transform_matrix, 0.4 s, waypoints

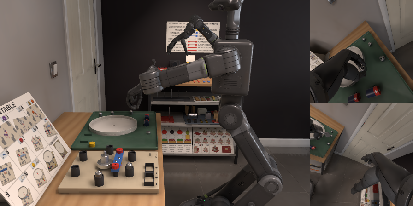R 306 -330 353, 0 0 -100, 100 0 0, 96, tips 15 -12 123, 21 106 124, 4 106 125, -13 107 122, -28 104 102. L 494 -6 79, 1 0 -100, -95 -32 -1, 13, tips 15 -32 125, 25 -61 126, 6 -60 125, -10 -42 56, -21 -41 51. Base. Camera 40 1368 524, 23 -93 -28, -97 -24 1
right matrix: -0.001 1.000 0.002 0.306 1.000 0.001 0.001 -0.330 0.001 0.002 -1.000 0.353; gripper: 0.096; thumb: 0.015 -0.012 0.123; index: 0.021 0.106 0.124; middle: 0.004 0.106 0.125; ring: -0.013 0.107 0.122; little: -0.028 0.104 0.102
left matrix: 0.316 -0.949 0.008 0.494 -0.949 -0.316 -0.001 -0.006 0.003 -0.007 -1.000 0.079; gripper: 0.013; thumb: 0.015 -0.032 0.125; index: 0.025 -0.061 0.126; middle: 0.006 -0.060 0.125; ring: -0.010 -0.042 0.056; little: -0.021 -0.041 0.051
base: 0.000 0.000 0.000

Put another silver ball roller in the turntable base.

right matrix: -0.001 1.000 -0.001 0.306 1.000 0.001 -0.001 -0.331 -0.001 -0.001 -1.000 0.353
left matrix: 0.246 -0.969 0.002 0.498 -0.969 -0.246 -0.001 0.087 0.002 -0.001 -1.000 0.098; gripper: 0.000; thumb: 0.017 -0.048 0.120; index: 0.022 -0.050 0.123; middle: 0.006 -0.053 0.122; ring: -0.010 -0.042 0.057
